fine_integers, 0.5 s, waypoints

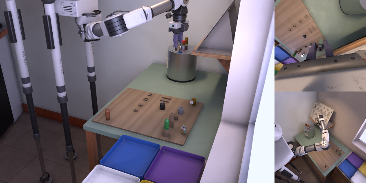R 714 89 309, 0 0 -100, 31 95 0, 26. Base. Camera 1095 -1257 741, -37 81 -46, 91 41 0
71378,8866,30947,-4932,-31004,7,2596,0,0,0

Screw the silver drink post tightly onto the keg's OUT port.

68694,20862,33447,8856,-30138,32,1234,5,-27,4
